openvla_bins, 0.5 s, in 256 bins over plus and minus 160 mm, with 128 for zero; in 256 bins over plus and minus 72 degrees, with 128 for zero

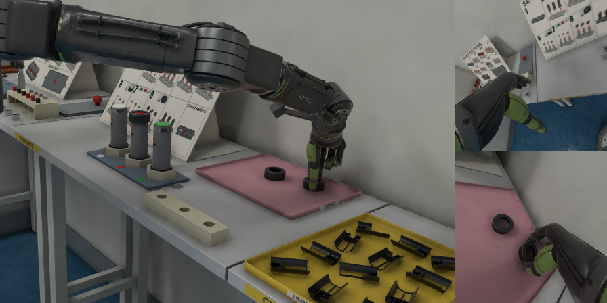R 189 63 1157, -7 95 31, 22 -29 93, 44, tips 15 17 124, 24 76 126, 6 76 125, -10 40 66, -21 39 60. L -565 -212 1316, -6 95 30, -46 24 -85, 96, tips 15 12 123, 21 -106 124, 4 -106 125, -13 -107 122, -28 -104 102. Base. Camera 422, 7 -95 -31

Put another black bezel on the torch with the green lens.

125 109 122 128 126 128 70 129 141 125 127 123 126 128 124 127 129 128 125 129 128 126 128 128 128 128 128 128 255 128 128 128 128 128 128 128 128 128 128 128 128 128 128 128 128 128 128
